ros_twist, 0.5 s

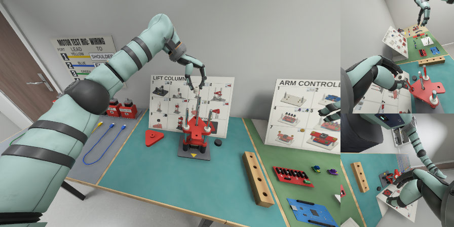R 469 -299 292, 41 12 -91, -28 96 0, 36, tips 13 15 104, 20 63 105, 5 63 105. L 587 20 291, -31 -15 -94, -46 89 1, 17, tips 13 -24 104, 21 -53 105, 5 -55 105. Base. Camera 191 18 465, 77 20 -60, 22 -97 -5

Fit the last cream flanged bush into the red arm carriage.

right_twist: {linear: {x: 0.000, y: 0.002, z: 0.000}, angular: {x: 0.00, y: 0.00, z: 0.00}}
right_gripper: {position: 0.036}
right_thumb: {thumb_x: 0.000, thumb_y: 0.000, thumb_z: 0.000}
right_index: {index_x: 0.000, index_y: 0.000, index_z: 0.000}
right_middle: {middle_x: 0.000, middle_y: 0.000, middle_z: 0.000}
left_twist: {linear: {x: 0.000, y: -0.023, z: -0.026}, angular: {x: 0.00, y: 0.00, z: 0.00}}
left_gripper: {position: 0.003}
left_thumb: {thumb_x: 0.000, thumb_y: 0.000, thumb_z: 0.000}
left_index: {index_x: 0.000, index_y: 0.000, index_z: 0.000}
left_middle: {middle_x: 0.000, middle_y: 0.000, middle_z: 0.000}
cmd_vel: {linear: {x: 0.000, y: 0.000}, angular: {z: 0.000}}
